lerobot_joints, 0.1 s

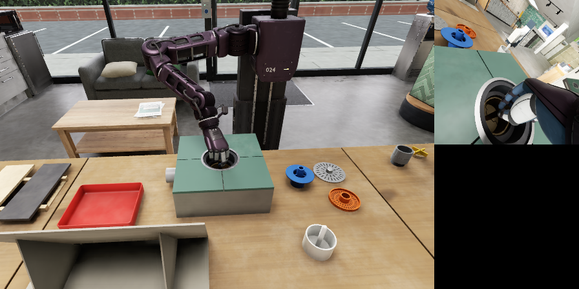R joints 78 78 -103 121 52 -38 37, 431 -258 83, 0 0 -100, 92 38 0, 2, tips 13 33 104, 20 43 104, 5 51 105, -8 34 51, -18 33 46. Torso joints 728. Base. Camera 1027 -313 567, -82 6 -57, 8 100 -1
{"j1.pos": 77.9, "j2.pos": 78.4, "j3.pos": -102.8, "j4.pos": 120.9, "j5.pos": 51.9, "j6.pos": -37.8, "j7.pos": 37.0, "grip.pos": 2, "thumb_x.pos": 12.8, "thumb_y.pos": 32.7, "thumb_z.pos": 104.3, "index_x.pos": 19.5, "index_y.pos": 43.3, "index_z.pos": 103.9, "middle_x.pos": 4.7, "middle_y.pos": 50.9, "middle_z.pos": 105.4, "ring_x.pos": -8.2, "ring_y.pos": 33.6, "ring_z.pos": 51.1, "little_x.pos": -17.9, "little_y.pos": 33.2, "little_z.pos": 46.5, "t1.pos": 728.3, "forward.pos": 0.0, "left.pos": 0.0, "turn_left.pos": 0.0}

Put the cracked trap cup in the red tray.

{"j1.pos": 78.1, "j2.pos": 78.5, "j3.pos": -102.6, "j4.pos": 120.9, "j5.pos": 52.4, "j6.pos": -38.0, "j7.pos": 36.7, "grip.pos": 0, "thumb_x.pos": 13.8, "thumb_y.pos": 43.7, "thumb_z.pos": 100.6, "index_x.pos": 18.7, "index_y.pos": 40.6, "index_z.pos": 103.0, "middle_x.pos": 4.5, "middle_y.pos": 43.7, "middle_z.pos": 102.7, "ring_x.pos": -8.2, "ring_y.pos": 33.7, "ring_z.pos": 50.4, "little_x.pos": -17.5, "little_y.pos": 33.2, "little_z.pos": 45.5, "t1.pos": 728.3, "forward.pos": 0.1, "left.pos": -0.2, "turn_left.pos": 0.0}
